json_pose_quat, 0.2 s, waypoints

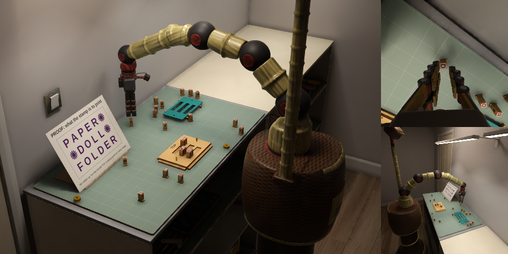R 808 -49 994, 0 0 -100, 59 -81 0, 19. Base. Camera -510 1759 2228, 42 -75 -51, -87 -49 0
{"arm": {"position": [0.808, -0.049, 0.994], "rotation": [0.001, -0.950, -0.311, 0.001], "gripper": 0.019}, "base": [0.000, 0.000, 0.000]}

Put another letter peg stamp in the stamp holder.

{"arm": {"position": [0.808, -0.045, 0.987], "gripper": 0.026}, "base": [0.001, 0.000, -0.001]}
